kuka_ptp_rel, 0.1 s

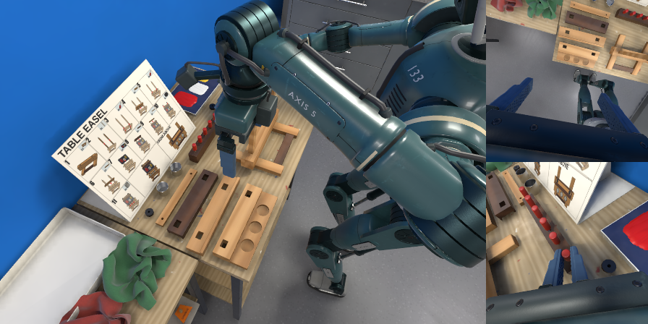R joints 61 17 -73 45 105 -44 -61, 643 -51 68, 30 66 -69, 91 -41 0, 13. L joints -9 127 29 96 129 -100 22, 375 373 489, 0 0 -100, 0 -100 0, 110. Torso joints 424. Base. Camera 248 690 921, 21 -53 -82, -92 -39 1

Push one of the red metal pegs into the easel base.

R: PTP_REL {A1 0.27, A2 0.51, A3 -0.21, A4 1.10, A5 -0.35, A6 0.00, A7 1.00}
R: GRIP(0.0)
